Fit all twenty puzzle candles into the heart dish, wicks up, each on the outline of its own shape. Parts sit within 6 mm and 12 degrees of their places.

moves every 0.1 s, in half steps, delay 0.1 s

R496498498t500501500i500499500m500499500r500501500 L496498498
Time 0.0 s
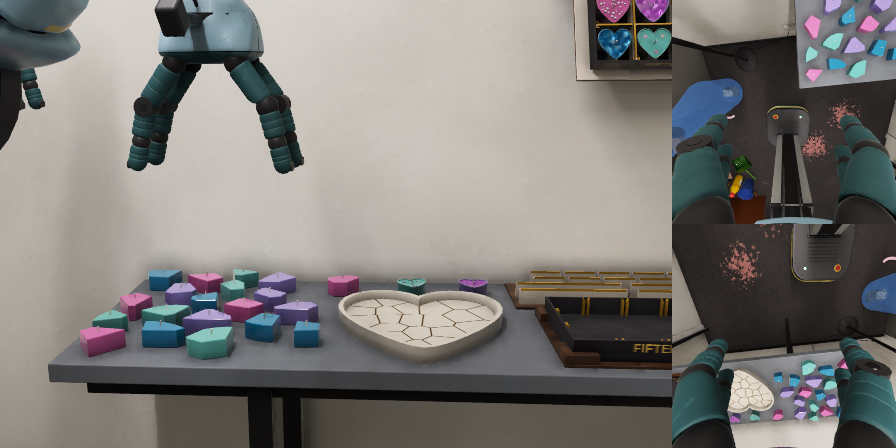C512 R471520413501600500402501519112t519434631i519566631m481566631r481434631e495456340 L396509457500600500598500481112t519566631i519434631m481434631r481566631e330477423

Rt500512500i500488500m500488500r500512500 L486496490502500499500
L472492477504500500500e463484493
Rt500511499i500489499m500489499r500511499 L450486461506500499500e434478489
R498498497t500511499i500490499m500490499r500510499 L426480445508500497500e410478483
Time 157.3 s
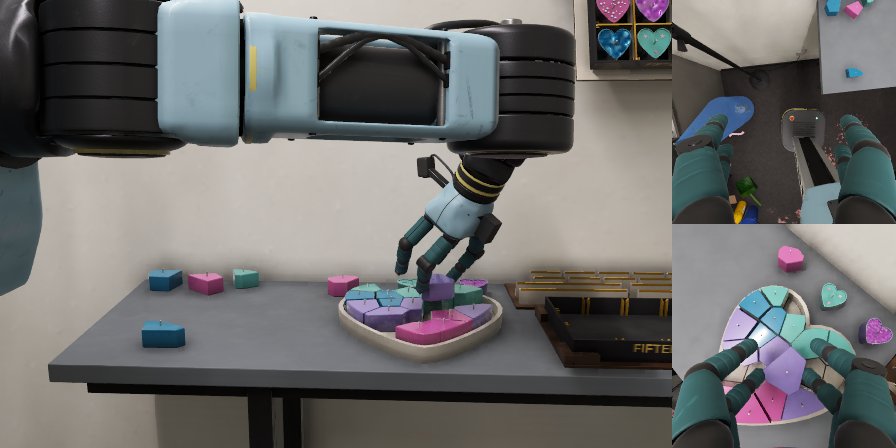C512 R527568482466586537575501566053t519465631i519535631m481527631r481472631e529507388 L368497452503598519598500481112t519566631i519434631m481434631r481566631e297477431

hold
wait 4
R496496498
hold
hold
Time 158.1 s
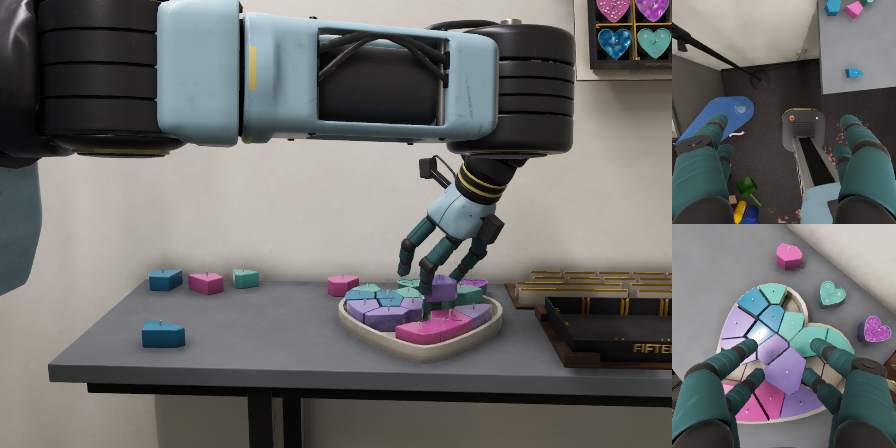C512 R528569482466586537575501566053t519465631i519535631m481527631r481472631e529507388 L368497452503598519598500480112t519566631i519434631m481434631r481566631e297477431

R497498499
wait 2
R499506498
R497514499
R497518499
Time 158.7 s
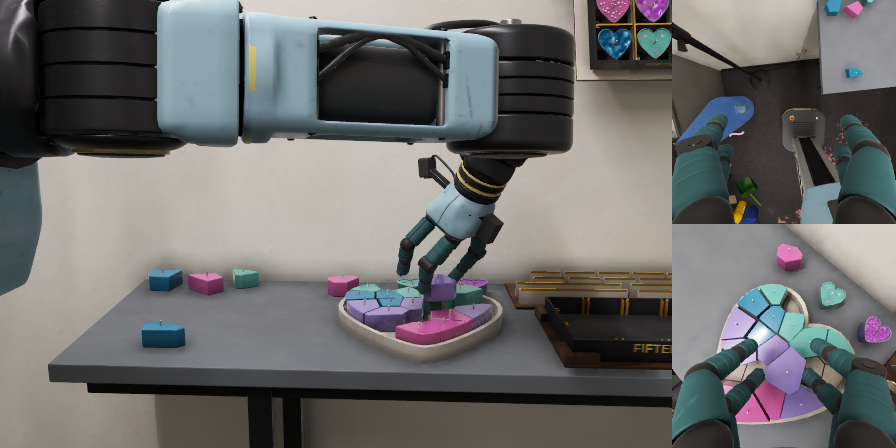C512 R528569482466586537575501566053t519465631i519535631m481527631r481472631e529507389 L368497452503598519598500481112t519566631i519434631m481434631r481566631e297477431

R499516498
R498514497e499498506
R498514497
R499516498
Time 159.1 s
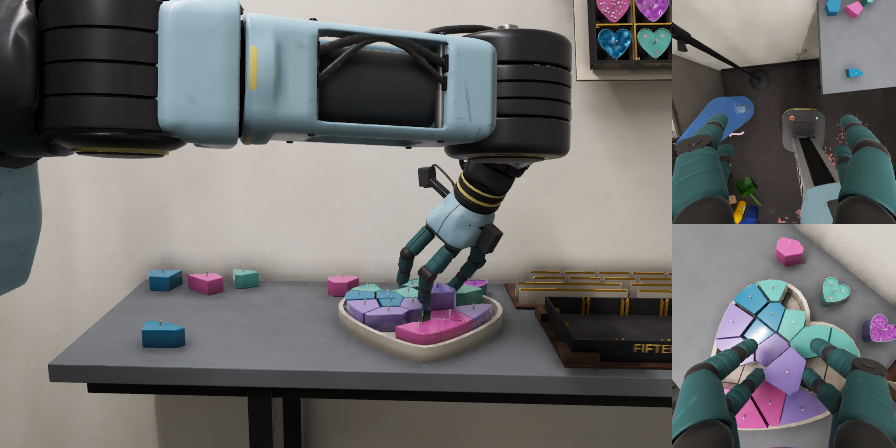C512 R528572482466587537575501566053t519465631i519535631m481527631r481472631e528508389 L368497452503598519598500481112t519566631i519434631m481434631r481566631e297477431

R499522498
R499522498
R501520497500502500500
R500514500
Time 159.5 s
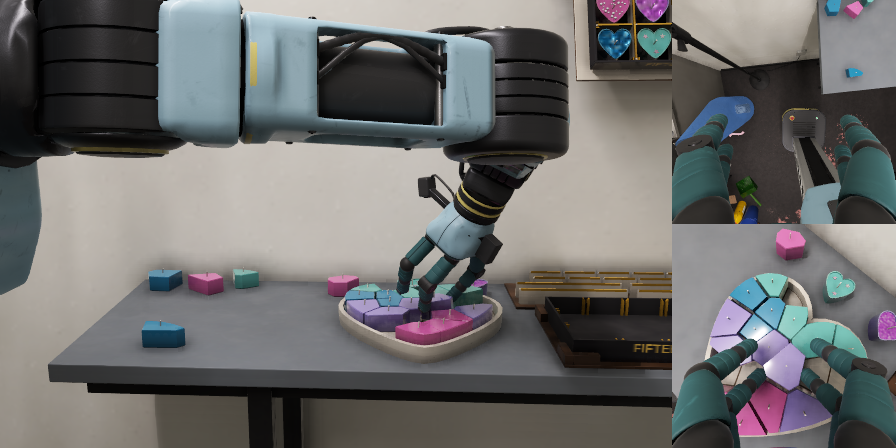C512 R528575482466586537575501566053t519465631i519535631m481525630r481473631e528508390 L368497452503598519598500480112t519566631i519434631m481434631r481566631e297477431

R500506500
hold
Rm500504501r500501499
Rm500506502r500502499
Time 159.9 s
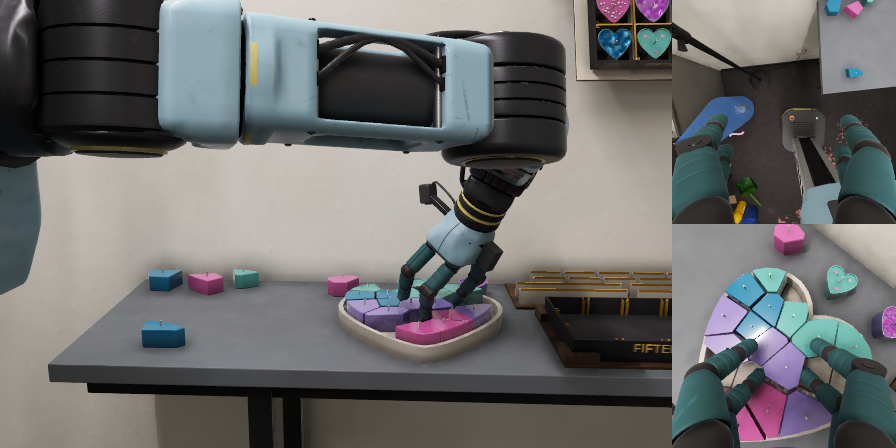C512 R528577482467586537576501565053t519465631i519535631m481525630r481472631e528509390 L368497452503598519598500480112t519566631i519434631m481434631r481566631e297477431

Rm500507502r500503499
Rm500503501r500505499
R500498496m500499500r500506499
R499498498m500497499r500507499
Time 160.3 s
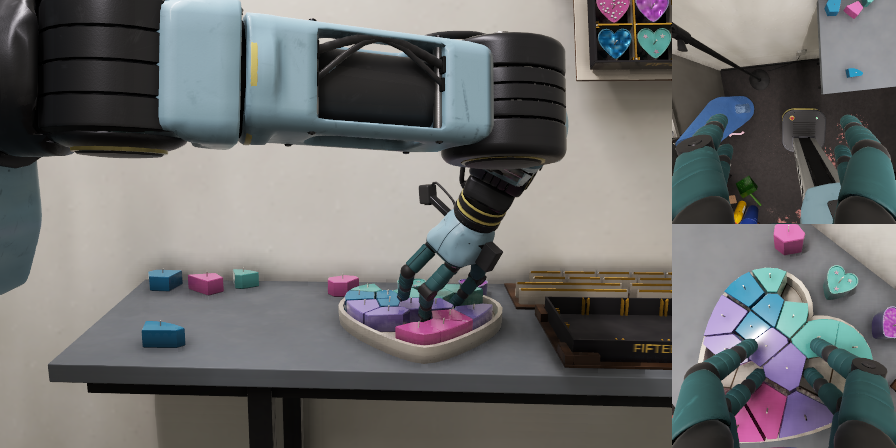C512 R528577482466587537576501565053t519465631i519535631m481531632r481472631e528509390 L368497452503598519598500481112t519566631i519434631m481434631r481566631e297477431

Rm500497499r500507499
Rr500506500
Rm500496499r500505500
Rm500495498
Rm500501499r500496500
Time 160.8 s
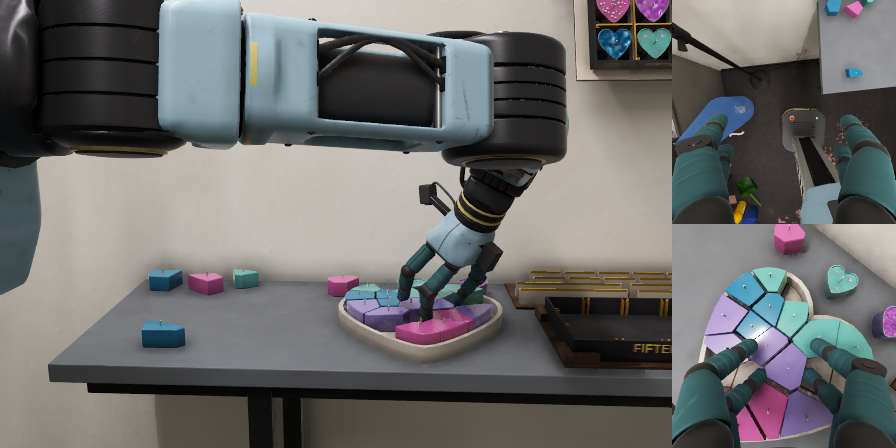C512 R528577482467587537576501565053t519465631i519535631m481528631r481473631e528509390 L368497452503598519598500480112t519566631i519434631m481434631r481566631e297477431

Rm500505500r500491500
Rm500509501r500489499
Rm500505501
Rm500501500r500499499
Rr500503500
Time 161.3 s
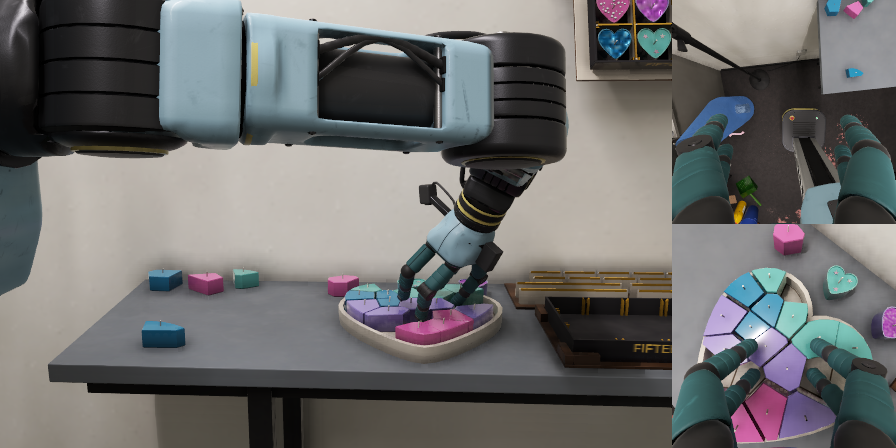C512 R528577482466586537576501565053t519465631i519535631m481534632r481464631e528509390 L368497452503598519598500481112t519566631i519434631m481434631r481566631e297477431

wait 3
Rr500501500
hold
hold
R499486498
R499474498
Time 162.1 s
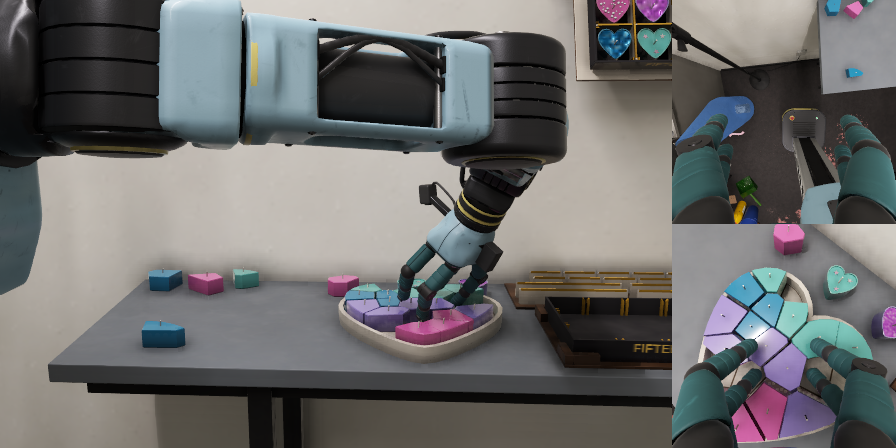C512 R528577482467586537576501565053t519465631i519535631m481533631r481467631e528509390 L368497452503598519598500481112t519566631i519434631m481434631r481566631e297477431

R499462498
R494454499
R469450496500494500500
R436450492500486500500
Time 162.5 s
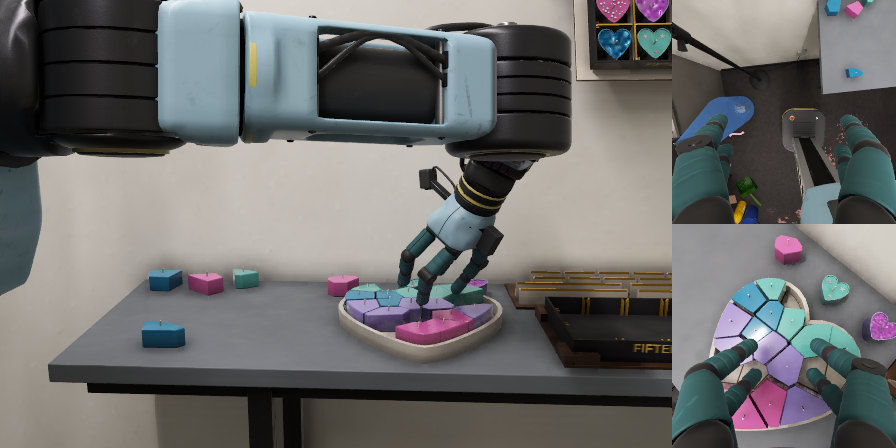C512 R528571482467587537576501565053t519465631i519535631m481533631r481467631e528507389 L368497452503598519598500481112t519566631i519434631m481434631r481566631e297477431

R401460488500478500500
R375472488500472500500
R355482486500466500500
R342488485498464501500
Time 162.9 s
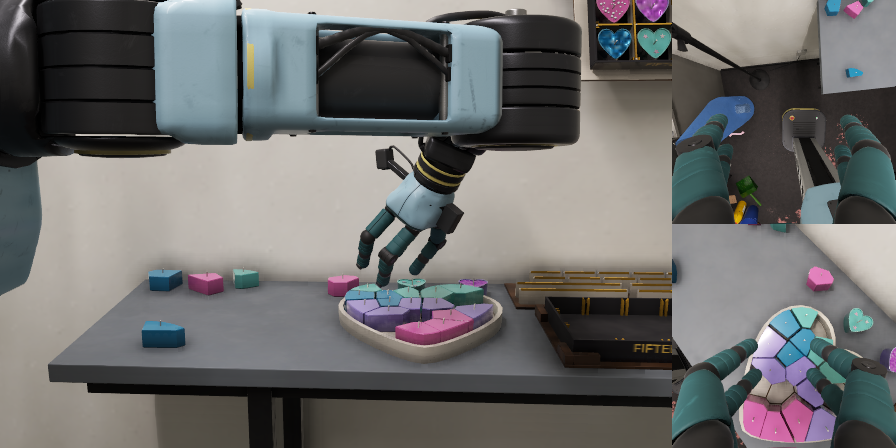C512 R512565481463587533567500574053t519465631i519535631m481533631r481467631e529505387 L368497452503598519598500481112t519566631i519434631m481434631r481566631e297477431

R336490482499462503500e493492530
R334492478499462503500e488492538
R334496478499462503500
R335500480498462501500
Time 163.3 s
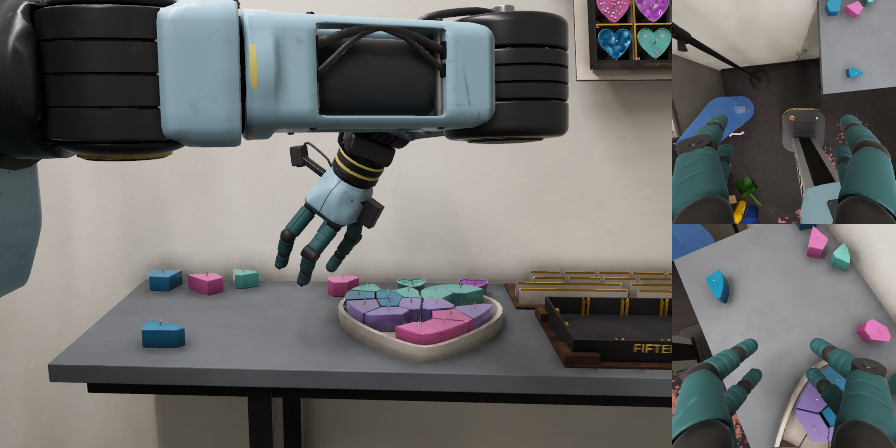C512 R484564478456587524550501587053t519465631i519535631m481533631r481467631e528504390 L368497452503598519598500481112t519566631i519434631m481434631r481566631e297477431

R338506478500462500500
R340508474500464500500
R345512474501464502500
R354518477499466503500
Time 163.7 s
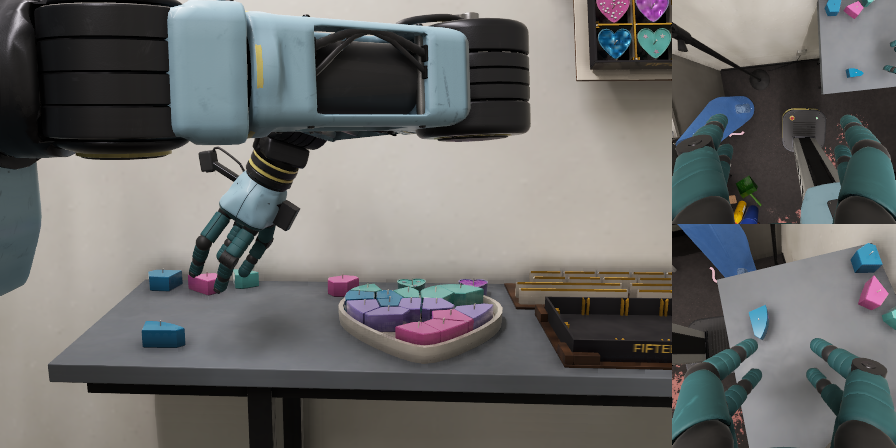C512 R457565474453587514530501595053t519465631i519535631m481533631r481467631e524505401 L368497452503598519598500481112t519566631i519434631m481434631r481566631e297477431

R382532484499472503500e456512565
R413542488501480502500
R451534493
hold
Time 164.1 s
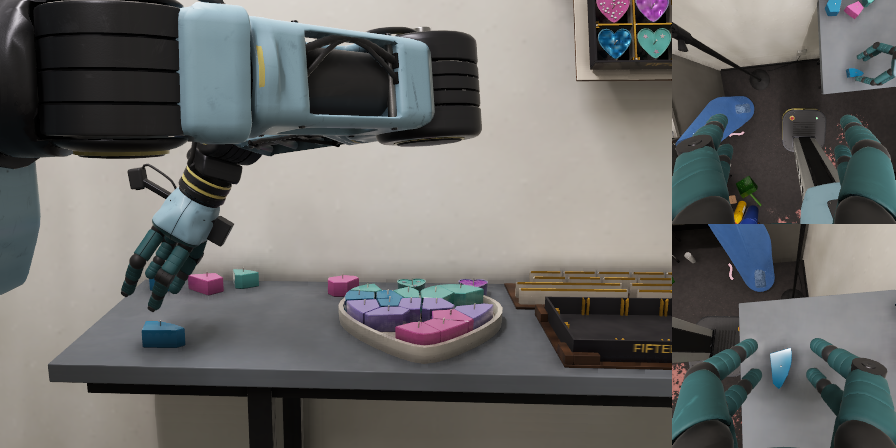C512 R438570471451587506514501599053t519465631i519535631m481533631r481467631e516507412 L368497452503598519598500481112t519566631i519434631m481434631r481566631e297477431

R495506496
hold
hold
hold
hold
